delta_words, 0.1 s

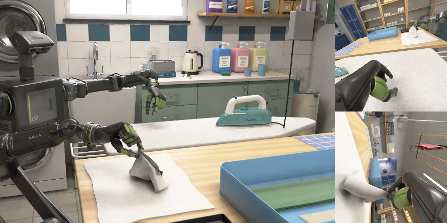R -83 355 926, 66 47 -59, 75 -53 41, 0, tips 14 39 123, 17 53 124, 7 45 63, -10 43 56, -22 42 51. L -78 392 1573, -25 89 -38, -64 14 75, 17, tips 15 -24 124, 15 -69 125, 6 -43 74, -10 -40 66, -21 -39 60. Camera 462, 0 24 97, 100 -1 0

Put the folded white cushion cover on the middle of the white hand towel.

R left 1 down 2 near 1 tipaway 0t504521491i504482491m500500500r500500500l500500500 L right 0 tipaway 0 open 1t500500500i500500500m500500500r500500499l501500499
